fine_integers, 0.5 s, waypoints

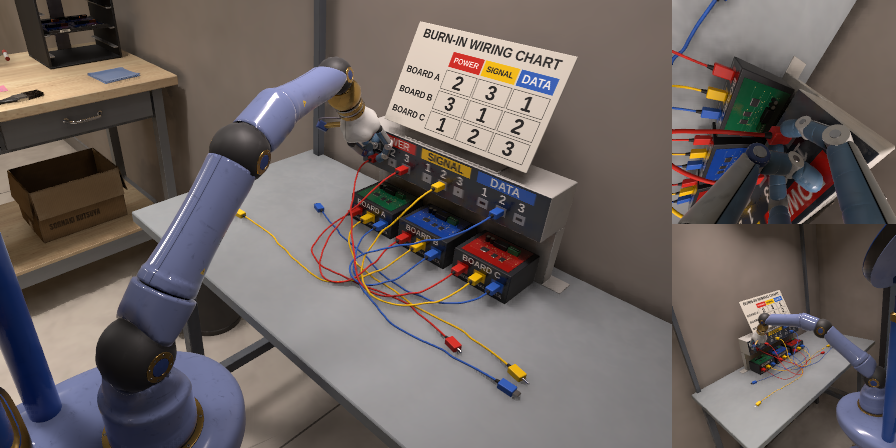R 739 170 1031, 54 -1 -84, 84 -2 54, 22, tips 0 28 102, 14 -3 140, -15 -2 141. Base. Camera -133 -618 1569, 59 61 -53, 73 -68 3
73938,16957,103142,19234,18774,5496,2191,0,2808,10246,1350,-337,14038,-1466,-248,14067,0,0,0

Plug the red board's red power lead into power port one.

73026,16866,102993,19208,18749,5519,667,0,2804,10248,-165,177,13589,124,244,13563,41,1,-5
